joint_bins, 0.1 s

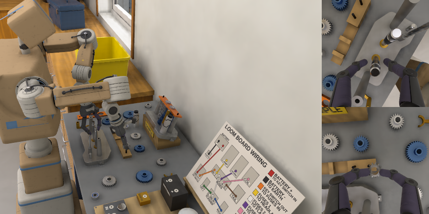R joints 101 15 -123 112 -61 -19 -79, 399 -178 938, 31 -4 -95, -12 -99 0, 19, tips 0 -20 130, 0 16 131. L joints 101 -9 -117 114 -52 -16 -121, 274 -15 943, 15 -24 -96, -86 -50 -1, 38, tips 0 28 146, 0 -27 146. Torso joints 588. Base. Camera 51 -1301 1865, 36 78 -51, 92 -38 7

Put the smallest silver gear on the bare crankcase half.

131 128 130 134 129 128 119 9 128 128 128 128 128 128 138 132 137 133 124 138 132 77 128 128 128 128 128 128 128 128 128 128
